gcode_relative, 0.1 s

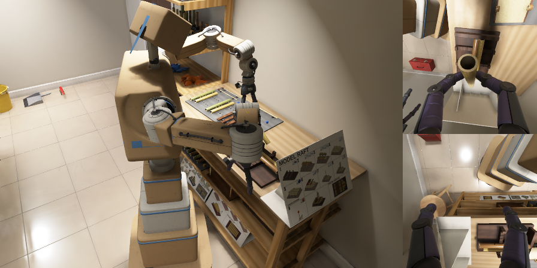R 316 -276 204, -4 -4 -100, -35 94 -3, 126, tips 0 -74 146, 0 74 147. L 456 104 272, 5 -25 -97, 85 51 -9, 18, tips 0 18 145, 0 -17 146. Base. Camera 56 -1017 1010, 11 79 -60, 99 -14 1

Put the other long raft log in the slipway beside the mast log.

T1 G91 G1 X0.0 Y-0.3 Z-0.1
T2 G91 G1 X0.0 Y-0.3 Z0.0 A0.0 B0.0 C0.0 S3.2
M100 (base) -1.1 -1.4 -1.9
